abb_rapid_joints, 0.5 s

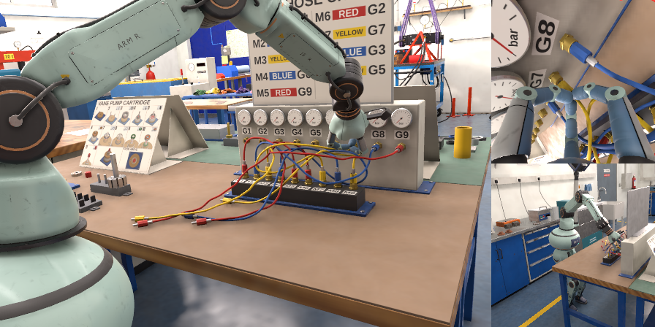R joints 27 51 70 56 35 114, 694 -239 923, 61 18 -78, -80 10 -60, 2, tips 0 -9 129, 9 2 134, -10 1 134. Torso joints 280. Base. Camera -314 -592 1179, 80 55 -25, 55 -83 -9
MoveAbsJ [26.7,50.6,69.7,56.1,34.9,114.2], vmax, fine, tool0;
g_MoveTo 2.5;
Set_thumb [0.0,-8.9,129.2];
Set_index [8.8,1.9,134.0];
Set_middle [-9.6,1.5,134.2];
Set_torso [280.0];
Set_base [0.0,0.0,0.0];

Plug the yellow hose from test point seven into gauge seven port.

MoveAbsJ [25.9,53.5,63.9,52.6,36.0,118.8], vmax, fine, tool0;
g_MoveTo 0.0;
Set_thumb [0.0,-7.9,128.8];
Set_index [-5.0,-2.8,124.8];
Set_middle [3.7,-2.1,124.9];
Set_base [-0.1,0.0,0.0];
